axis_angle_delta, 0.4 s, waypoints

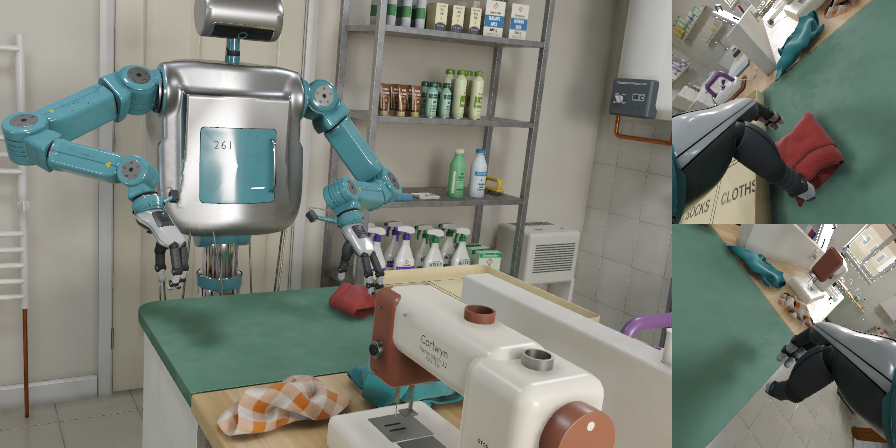R 465 -251 982, 0 0 -100, 96 29 0, 36, tips 15 21 124, 21 72 126, 4 72 126. L 408 209 925, 0 0 -100, -98 -22 0, 96, tips 15 12 123, 21 -105 124, 4 -106 125. Base. Camera 1821 -576 1417, -87 44 -21, 44 90 7

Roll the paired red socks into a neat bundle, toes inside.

right position: 0.0 0.0 0.0; gripper: 3.5; thumb: 0.0 0.0 0.0; index: 0.0 0.1 0.0; middle: 0.0 0.0 0.0
left position: 0.0 0.1 -4.8; rotation: -0.30 -0.24 -0.92 0.2; thumb: 0.0 0.0 0.0; index: 0.0 0.0 0.1; middle: 0.0 0.0 0.0
base: 0.0 0.0 0.0
